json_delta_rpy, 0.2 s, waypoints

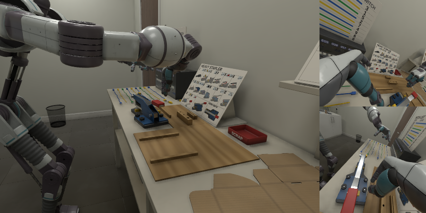R 697 -190 163, -22 -1 -98, -10 99 2, 2, tips 21 42 153, 24 74 155, 9 54 93. L 616 215 224, 15 -88 -44, -98 -17 0, 83, tips 22 14 152, 21 -125 154, 9 -55 93. Camera 534 -1143 385, 14 95 -30, 99 -14 0

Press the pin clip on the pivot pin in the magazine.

{"right": {"position": {"x": 5.4, "y": -11.2, "z": 13.5}, "rotation": {"roll": -0.2, "pitch": -3.8, "yaw": -7.3}, "thumb": {"thumb_x": -0.1, "thumb_y": 0.1, "thumb_z": 0.0}, "index": {"index_x": -0.2, "index_y": 0.3, "index_z": 0.1}, "middle": {"middle_x": -0.1, "middle_y": 0.0, "middle_z": 0.6}}, "left": {"position": {"x": -0.4, "y": -0.3, "z": 0.2}, "thumb": {"thumb_x": -0.7, "thumb_y": -0.2, "thumb_z": -0.4}, "index": {"index_x": -0.1, "index_y": -4.2, "index_z": -1.6}, "middle": {"middle_x": 0.0, "middle_y": 0.1, "middle_z": 0.0}}}
